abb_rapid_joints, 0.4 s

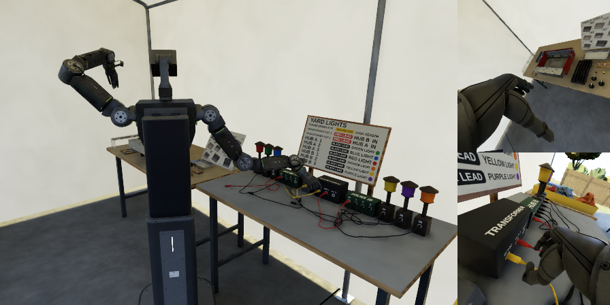R joints -3 29 83 62 -27 -58 86, 37 -798 889, 16 -39 -91, -89 -46 4, 15, tips 14 20 91, 14 59 91, 5 36 62, -8 34 56, -18 33 50. L joints -8 131 35 97 116 -70 30, 480 304 1435, 0 0 -100, -100 0 0, 81, tips 13 10 103, 18 -89 104, 3 -90 105, -11 -90 102, -24 -88 86. Torso joints 861. Base. Camera -1462 -54 1570, 95 -16 -28, -16 -99 0
T_ROB_R: MoveAbsJ [-2.8,28.8,83.3,62.3,-27.3,-57.7,86.3], vmax, fine, tool0;
T_ROB_R: g_MoveTo 15.1;
T_ROB_R: Set_thumb [13.5,20.0,90.7];
T_ROB_R: Set_index [14.0,59.0,91.3];
T_ROB_R: Set_middle [5.1,36.5,62.2];
T_ROB_R: Set_ring [-8.3,34.2,55.5];
T_ROB_R: Set_little [-17.5,33.3,49.7];
T_ROB_L: MoveAbsJ [-8.5,130.8,34.5,97.2,116.4,-70.0,29.5], vmax, fine, tool0;
T_ROB_L: g_MoveTo 80.6;
T_ROB_L: Set_thumb [12.7,10.4,103.3];
T_ROB_L: Set_index [17.7,-89.0,104.2];
T_ROB_L: Set_middle [3.3,-89.5,105.2];
T_ROB_L: Set_ring [-10.6,-90.1,102.1];
T_ROB_L: Set_little [-23.6,-87.9,85.7];
Set_torso [861.1];
Set_base [0.0,0.0,0.0];

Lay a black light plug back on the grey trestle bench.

T_ROB_R: MoveAbsJ [-6.8,25.0,84.7,69.4,-18.1,-56.4,76.8], vmax, fine, tool0;
T_ROB_R: g_MoveTo 15.3;
T_ROB_R: Set_thumb [13.6,20.0,90.7];
T_ROB_R: Set_index [13.9,59.0,91.2];
T_ROB_R: Set_middle [5.1,36.5,62.3];
T_ROB_R: Set_little [-17.3,33.2,49.7];
Set_base [0.1,-0.2,0.0];
